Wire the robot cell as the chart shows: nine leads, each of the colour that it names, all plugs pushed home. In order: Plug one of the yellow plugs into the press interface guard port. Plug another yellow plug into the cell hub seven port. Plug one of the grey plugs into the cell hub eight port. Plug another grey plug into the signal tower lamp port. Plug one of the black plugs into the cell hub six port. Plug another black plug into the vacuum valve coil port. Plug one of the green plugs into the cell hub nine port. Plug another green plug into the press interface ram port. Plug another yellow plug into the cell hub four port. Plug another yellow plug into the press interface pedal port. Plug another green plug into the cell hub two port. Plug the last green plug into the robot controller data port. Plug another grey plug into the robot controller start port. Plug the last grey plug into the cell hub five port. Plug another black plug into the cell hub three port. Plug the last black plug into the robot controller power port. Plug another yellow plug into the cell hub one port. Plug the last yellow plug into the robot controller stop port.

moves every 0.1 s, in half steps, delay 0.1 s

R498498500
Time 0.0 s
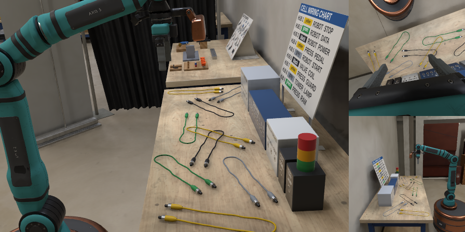C522 R487568531500600500511500599110

E509490
E530465
E556436
E574415
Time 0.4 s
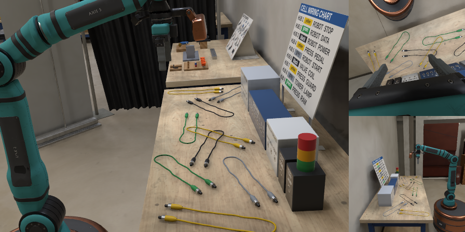C522 R487568531500600500511500599110

E574415
E555437
hold
hold
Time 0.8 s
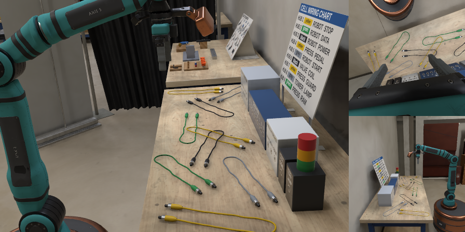C522 R487568531500600500511500599110

hold
hold
hold
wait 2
B501504500
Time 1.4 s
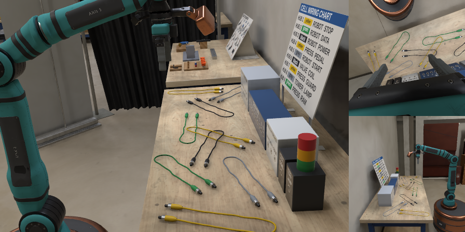C522 R487568531500600500511500599110

B503512500
B506524500
B509535500
B512545500
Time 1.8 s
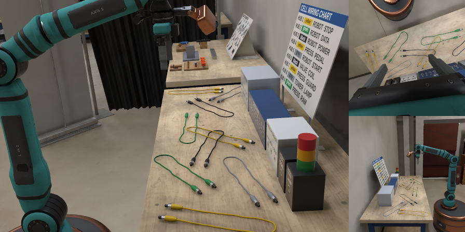C522 R488568535500600501511499599110

B514552500
B516558500
B517563500
B517565500
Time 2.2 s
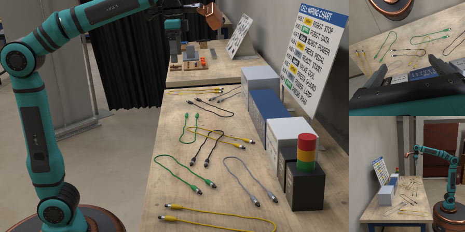C522 R497568556500600501511499599110

B517565500
B517562500
B516558500
B513552500
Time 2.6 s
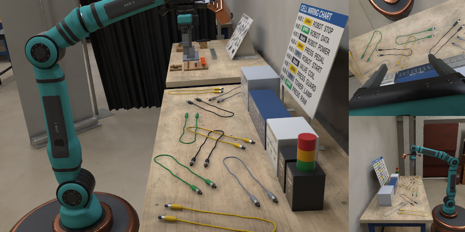C522 R507568583500600500511500599110

B511544500
B509533500
B506522500
B503511500
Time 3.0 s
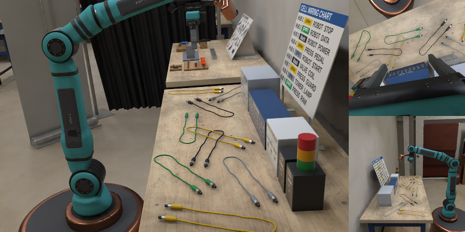C522 R514568601500600500511500599110

hold
hold
hold
hold
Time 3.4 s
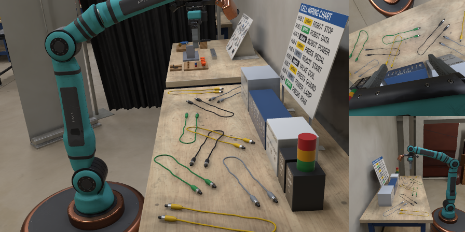C522 R515568603500600500511500599110

R499510492499500492460
R500524484498500484460
R503542470497500472460
R508556461497500464466
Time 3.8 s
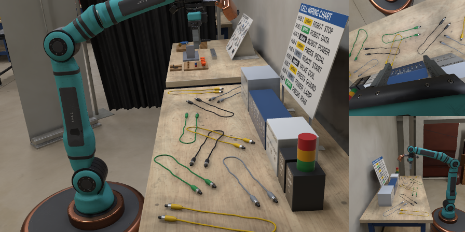C522 R516570603503600500511500599074

R513568453495500458500
R514572449494500454500
R512572448494500454500
R510570448493500454500
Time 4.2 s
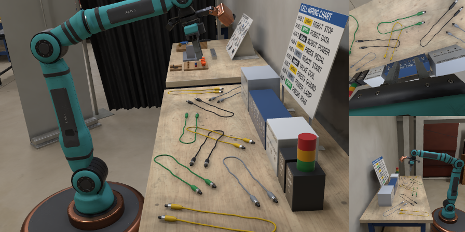C522 R518580596524597498511499599040

R509570449495500454500
R511570449495500453500
R510566453496500457500
R509558461494500463500
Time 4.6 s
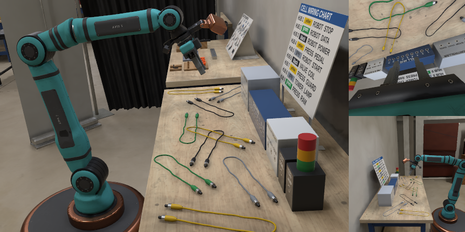C522 R520592587549587496511499599040

R506546471496500469500
R501534478497500477500
R499520485497500485500
hold
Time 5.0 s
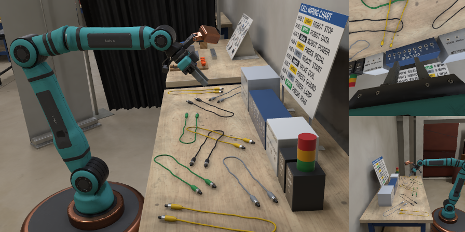C522 R521601581564576494510499599040

hold
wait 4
R498496501
hold
hold
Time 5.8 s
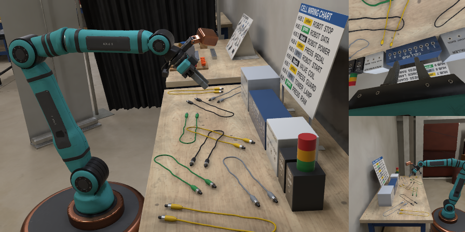C522 R521602580567574493510500599040

hold
R498498501 E499502
E490517
E474546
E454581
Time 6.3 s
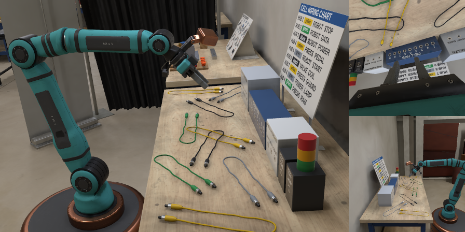C522 R521602581567574493510500599040

E437611
E426630
E423635
E429624
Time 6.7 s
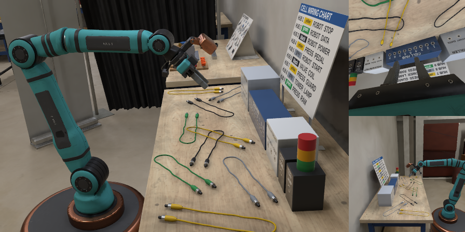C522 R521602581567574493510500599040

E444598
E465561
hold
hold
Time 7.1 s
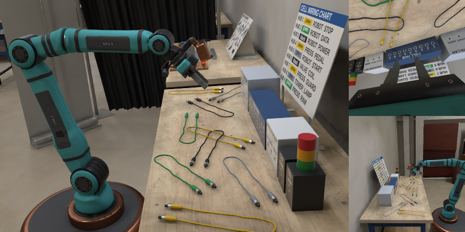C522 R521602581567574493510500599040

hold
hold
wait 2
R505506489500506500492
R514516476500516500500
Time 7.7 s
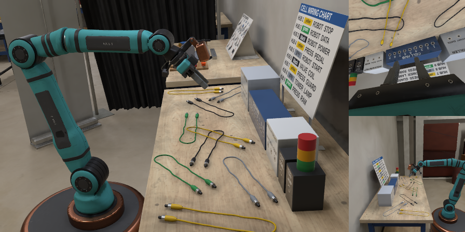C522 R521602581567574493510500599040

R522532459500528498500
R527544448500536498500
R534552439499542496500
R539554433499544496500
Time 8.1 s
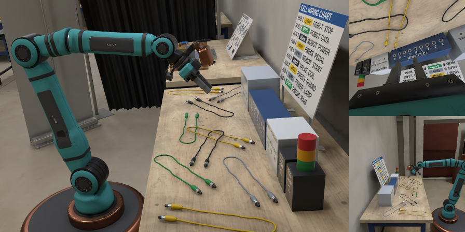C522 R524606576566574487520499598032

R538556432497544497500
R532556432497544497500
R529554434497544497500
R531554434496544497500
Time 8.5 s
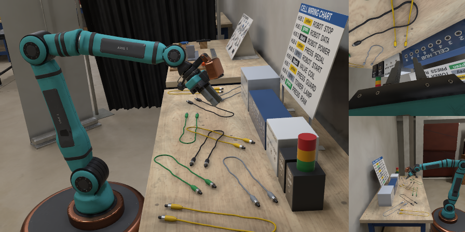C522 R531617564561573468547499588032

R534560432496544498500
R534566434498542497500
R533568445497532497500
R530566459499520499500
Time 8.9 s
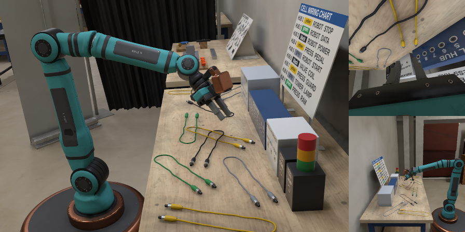C522 R537627553552572453567499574032

R524558473
R518546481
R508528488
R503512494
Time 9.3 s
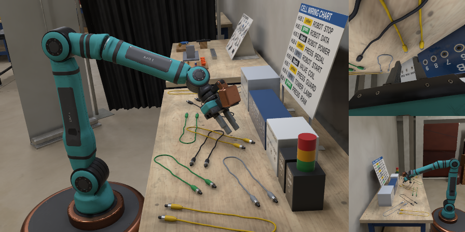C522 R542638547548571449573499568032

hold
hold
hold
R503506500
R506514497
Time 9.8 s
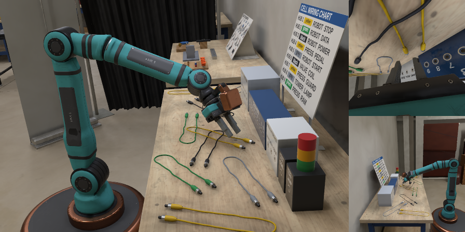C522 R542639546548571449573499568032

R510524493
R512532490499498501500
R511538488
R510538490
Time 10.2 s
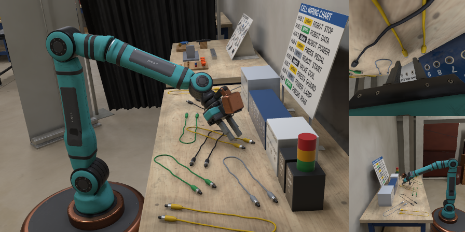C522 R544643545548571449573500568032

R504530493499500499500
R500522497
hold
hold
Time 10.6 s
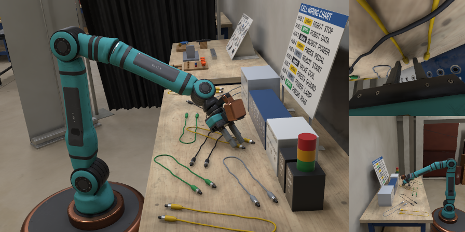C522 R545649543548571448573500568032

hold
hold
R499498501500500500468
hold
hold
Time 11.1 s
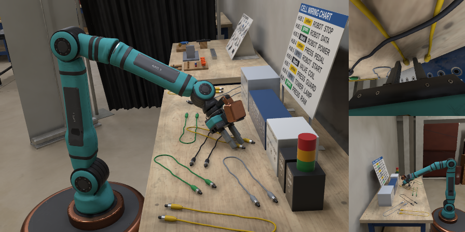C522 R545650543548571448573500568024

hold
hold
hold
hold
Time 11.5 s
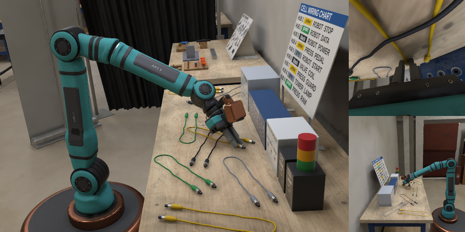C522 R545650543548571448573500568013

hold
hold
hold
hold
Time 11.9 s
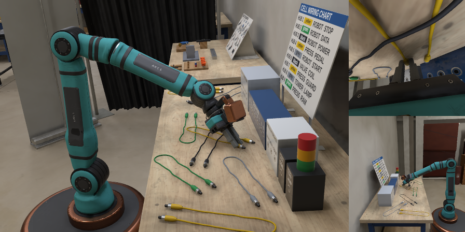C522 R545650544548571448573500568013

hold
R500480500
R499462499500498500500
R501448490500488500500
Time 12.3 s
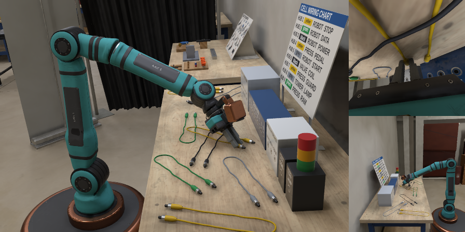C522 R545649543548571448573500568013

R502448480501478499500
R507460470501468499500
R508474465501462499500
R507486462499460498500
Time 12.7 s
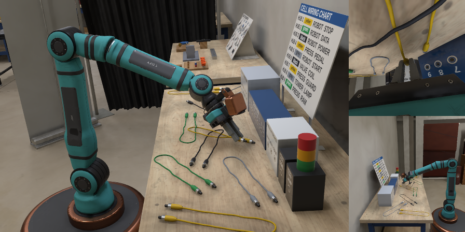C522 R546642542552571452567500574013

R506492462499460498500
R507494464499460498500
R508494463499460498500
R510492463499460498500
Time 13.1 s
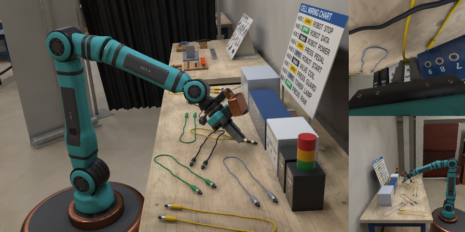C522 R547640536562571466549500587013

R509492463499458498500
R509492462500458500500
R511494461500458500500
R518492465500460498500
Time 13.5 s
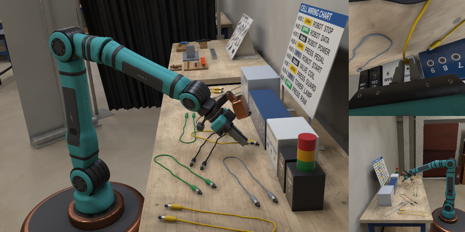C522 R549640528568571483524500597013

R525492471502464498500
R534494479500474498500
R537498489
R530500497
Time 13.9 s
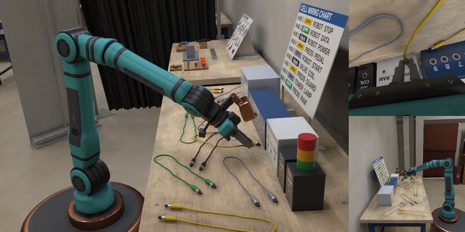C522 R553639523571571498504499600013

hold
hold
hold
hold
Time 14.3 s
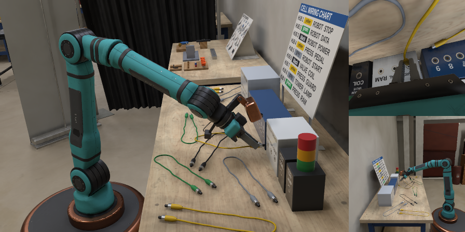C522 R557640522571570499501500600013

hold
hold
hold
hold
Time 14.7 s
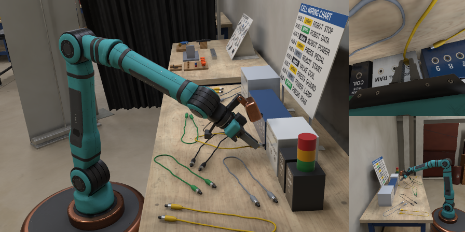C522 R557640522571570499502500600013

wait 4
R502494502
R504492502
R506492502
R508494502
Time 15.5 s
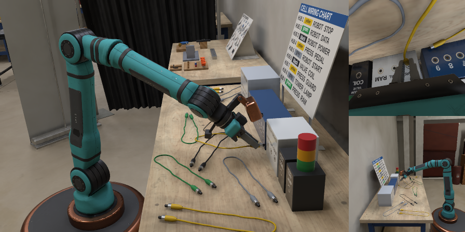C522 R557639522571570499502500600013

hold
hold
hold
hold
